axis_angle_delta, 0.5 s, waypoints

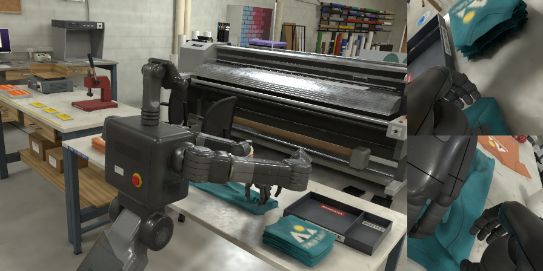R 552 -199 54, 0 3 -100, 7 100 3, 38, tips 15 20 124, 21 74 125, 4 74 125, -13 74 121, -28 76 109. L 424 -196 55, 0 3 -100, -7 100 3, 39, tips 15 -20 124, 21 -74 125, 4 -74 125, -13 -74 122, -28 -76 109. Base. Camera -757 -922 778, 72 63 -31, 67 -74 6

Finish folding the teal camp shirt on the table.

right position: -0.1 -0.4 -3.6; rotation: 0.08 -0.62 0.78 0.7; gripper: 3.9; thumb: 0.0 0.0 0.0; index: 0.0 0.0 0.0; middle: 0.0 0.0 0.0; ring: 0.0 0.0 0.0; little: 0.0 0.0 0.0
left position: -0.1 -0.3 -3.8; gripper: 3.9; thumb: 0.0 0.0 0.0; index: 0.0 0.0 0.0; middle: 0.0 0.0 0.0; ring: 0.0 0.0 0.0; little: 0.0 0.0 0.0
base: 0.0 0.0 0.0
